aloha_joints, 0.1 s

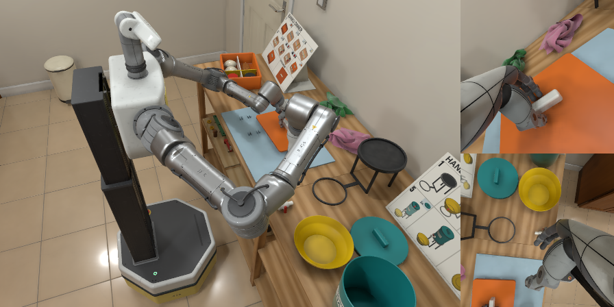R joints 54 83 -33 107 -82 95 -27, 539 -315 1134, 36 64 -68, -23 -64 -73, 68, tips 12 8 134, 26 93 136, 7 93 135, -11 43 71. L joints 49 26 -55 100 21 -91 72, 681 55 894, -1 0 -100, -100 -8 1, 37, tips 14 -24 134, 26 -78 135, 7 -78 135, -11 -43 71. Torso joints 736. Base. Camera 83 -1002 1919, 20 66 -72, 96 -28 0
[0.863, 0.454, -0.966, 1.753, 0.363, -1.584, 1.252, 0.36, 0.014, -0.024, 0.134, 0.026, -0.078, 0.135, 0.007, -0.078, 0.135, -0.011, -0.043, 0.071, 0.934, 1.449, -0.568, 1.870, -1.437, 1.656, -0.478, 0.66, 0.012, 0.008, 0.134, 0.026, 0.093, 0.136, 0.007, 0.093, 0.135, -0.011, 0.043, 0.071, 0.736, 0.000, 0.000, 0.000]

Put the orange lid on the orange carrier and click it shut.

[0.862, 0.456, -0.965, 1.755, 0.363, -1.584, 1.251, 0.34, 0.015, -0.026, 0.134, 0.026, -0.076, 0.135, 0.007, -0.076, 0.135, -0.011, -0.043, 0.071, 0.934, 1.449, -0.568, 1.870, -1.437, 1.656, -0.478, 0.65, 0.011, 0.008, 0.134, 0.026, 0.093, 0.136, 0.007, 0.092, 0.135, -0.011, 0.043, 0.071, 0.736, 0.000, 0.000, 0.000]
